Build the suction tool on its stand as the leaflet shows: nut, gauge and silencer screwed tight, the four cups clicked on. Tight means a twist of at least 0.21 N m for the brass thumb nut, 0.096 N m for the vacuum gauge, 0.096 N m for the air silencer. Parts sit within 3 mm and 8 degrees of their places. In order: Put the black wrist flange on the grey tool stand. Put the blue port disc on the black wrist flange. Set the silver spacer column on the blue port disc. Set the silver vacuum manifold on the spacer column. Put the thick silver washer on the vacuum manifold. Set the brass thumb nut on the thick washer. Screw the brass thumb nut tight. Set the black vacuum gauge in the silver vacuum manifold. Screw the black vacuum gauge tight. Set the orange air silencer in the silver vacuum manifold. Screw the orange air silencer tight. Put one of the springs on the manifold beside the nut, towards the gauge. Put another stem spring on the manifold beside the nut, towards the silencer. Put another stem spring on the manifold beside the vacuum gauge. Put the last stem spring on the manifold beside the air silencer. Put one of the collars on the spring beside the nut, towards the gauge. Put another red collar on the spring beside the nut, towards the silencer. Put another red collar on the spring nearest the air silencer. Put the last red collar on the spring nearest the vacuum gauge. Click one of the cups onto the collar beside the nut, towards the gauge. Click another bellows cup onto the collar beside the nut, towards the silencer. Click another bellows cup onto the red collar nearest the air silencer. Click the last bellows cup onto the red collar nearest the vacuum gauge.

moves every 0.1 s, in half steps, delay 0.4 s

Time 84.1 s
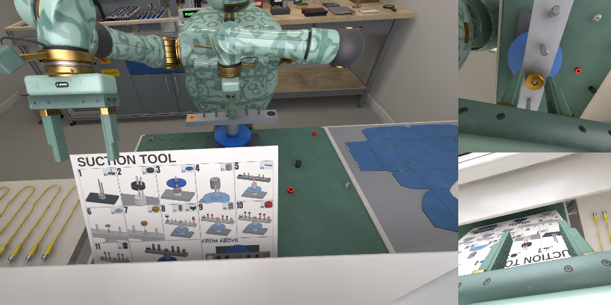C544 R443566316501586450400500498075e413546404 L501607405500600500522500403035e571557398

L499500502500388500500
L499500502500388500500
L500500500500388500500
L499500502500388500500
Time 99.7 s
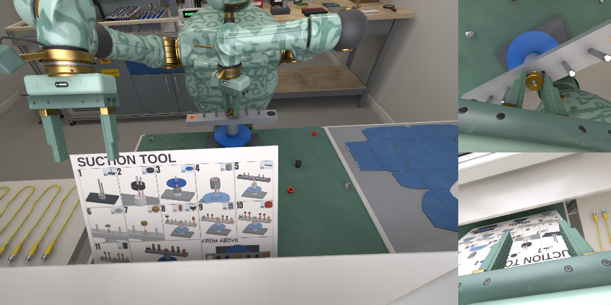C544 R443566316501586450400500498075e413546404 L501608405500600499423501563026e572547402

hold
hold
L499500502500502500512
hold
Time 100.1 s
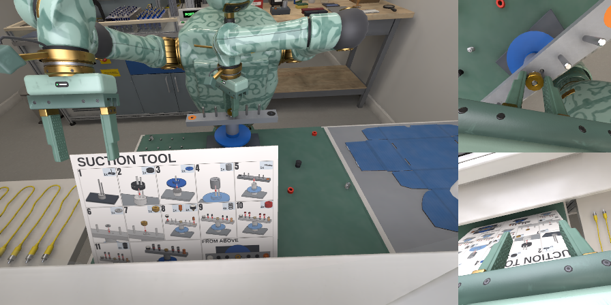C544 R443565316501586450400500498075e413546404 L501608405500600500440500580027e572547402

hold
L502498501
hold
hold
hold
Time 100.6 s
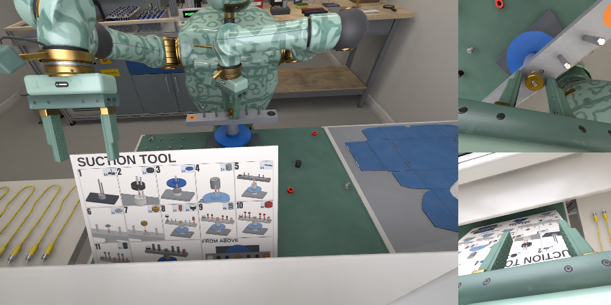C544 R443566316501586450400500498075e413546404 L501608405500600500440500580039e572547402

R496490513 L499482502
R493484529502498501500 L506464502500496500500
R483492560506494500500 L532450493500482500500
R477510587513492500500 L560446481500462500500
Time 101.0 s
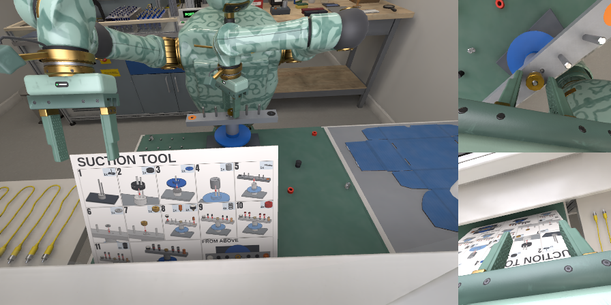C544 R443565316501586450400500498075e413546404 L501608405500600500440500580039e572547402

R473532599516490501500 L584458472500444500500
R473550599521488500492 L598476468500430500500
R476566591525486501500 L605492466500418500500
R478576583525484501487 L608500463501408498500
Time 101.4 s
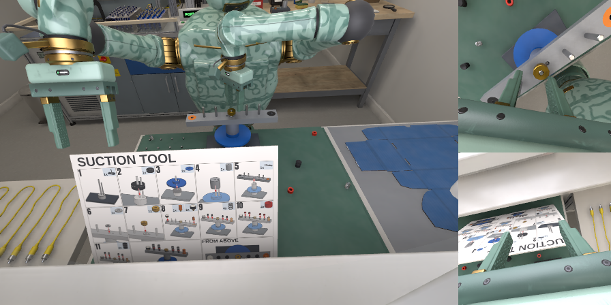C544 R439565328502588453400499495075e403545410 L507598403500600500429500571039e579542406

R480586576526484504500 L608508465501402498500
R483594568526482504500 L606512464501400498500
R486600558526484504500 L606516464500398500500
R487604548525484506500 L605518466500398500500
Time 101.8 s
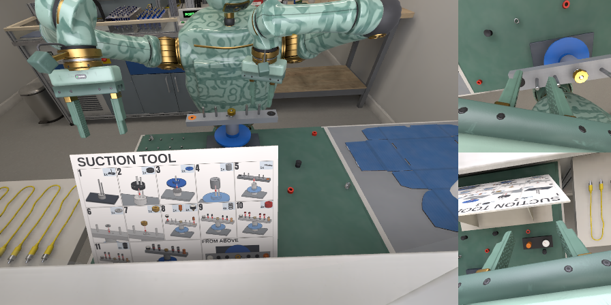C544 R434578347505594467401499485060e388551418 L529595396499600500402499520039e599544414

R490606539523486507500 L605522466501400498500
R493606529521486507500 L606526464501402498500
R493604521517488505500 L603532465499408497500
R495596515513492504500 L603536467499418497500
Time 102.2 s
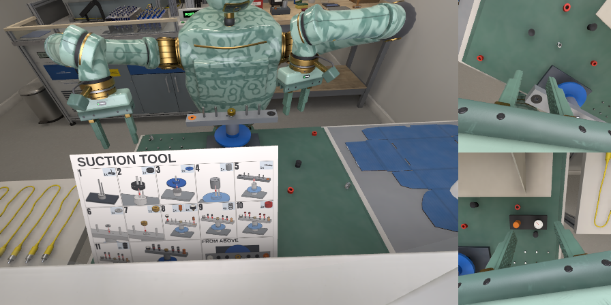C544 R430600359503599485404499473060e381559421 L551599388499600500415499448039e614551423

R495574509508494502500 L596542467500430500500
R499548504 L586548473500442500500
R499522502 L560544481499464497500
L533536489499484497500
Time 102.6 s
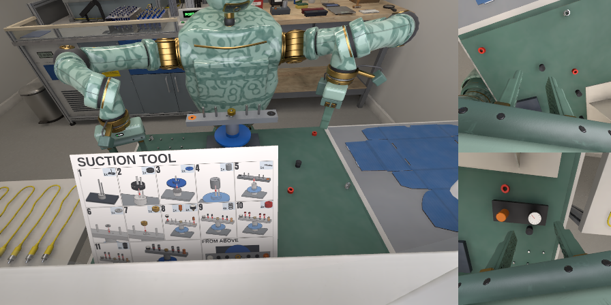C544 R429622364500600498406499465060e381568419 L573605381499600500466500406039e624558432

L512520495
hold
hold
hold
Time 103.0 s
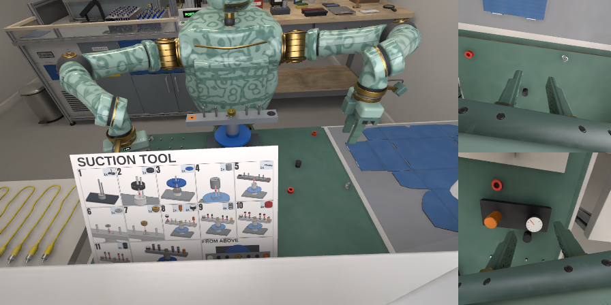C544 R429629364500600499407499463060e381570419 L586614377499600500494500400039e628564435

hold
R503510499502500501487
R503520499
R503532499
R500536500
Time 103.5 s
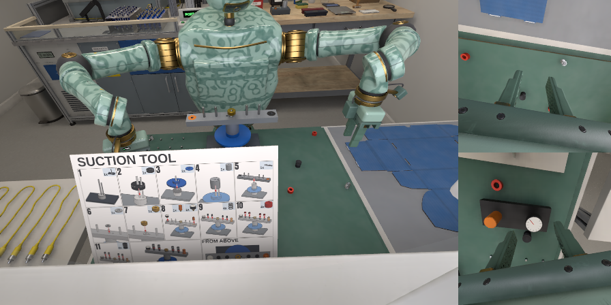C544 R429629364500600499407499463060e381570419 L587615376500600500495500400039e628564435

R500528500
R499518502
Re500500500
R499502502
